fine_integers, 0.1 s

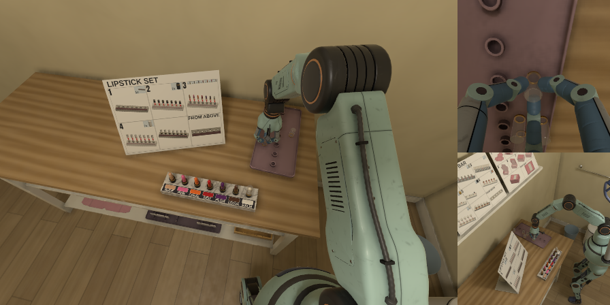R 575 26 44, 0 0 -100, 70 71 0, 15, tips 0 -15 146, 12 7 146, -15 9 147. Base. Head -3 56. Camera 41 207 746, 56 -3 -83, -5 -100 0
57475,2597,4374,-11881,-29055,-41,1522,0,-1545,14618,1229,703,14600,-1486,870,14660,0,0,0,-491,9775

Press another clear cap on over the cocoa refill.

57480,2696,5774,-11881,-29055,-41,70,0,-129,13888,-551,-272,13529,467,-295,13420,1,-7,0,-496,9778
